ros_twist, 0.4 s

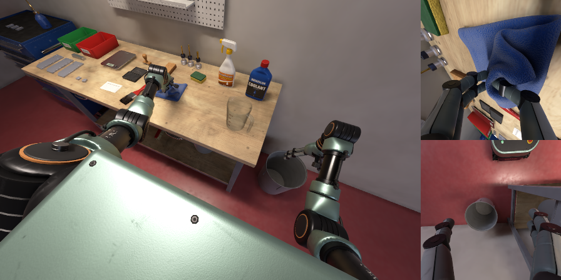R 544 -237 920, 0 0 -100, 0 100 0, 126, tips 0 -75 146, 12 74 147, -12 74 147. L 698 589 957, 54 34 -77, -84 10 -54, 4, tips 0 10 143, 12 -12 146, -12 -12 147. Camera 118 31 1549, 48 23 -85, 43 -90 0

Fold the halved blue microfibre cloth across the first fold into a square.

right_twist: {linear: {x: -0.001, y: -0.001, z: 0.000}, angular: {x: 0.00, y: 0.00, z: 0.00}}
right_gripper: {position: 0.126}
right_thumb: {thumb_x: 0.000, thumb_y: 0.000, thumb_z: 0.000}
right_index: {index_x: 0.000, index_y: 0.000, index_z: 0.000}
right_middle: {middle_x: 0.000, middle_y: 0.000, middle_z: 0.000}
left_twist: {linear: {x: 0.003, y: 0.000, z: -0.031}, angular: {x: 0.00, y: 0.00, z: 0.00}}
left_gripper: {position: 0.000}
left_thumb: {thumb_x: 0.000, thumb_y: 0.000, thumb_z: 0.000}
left_index: {index_x: 0.000, index_y: 0.000, index_z: 0.000}
left_middle: {middle_x: 0.000, middle_y: 0.000, middle_z: 0.000}
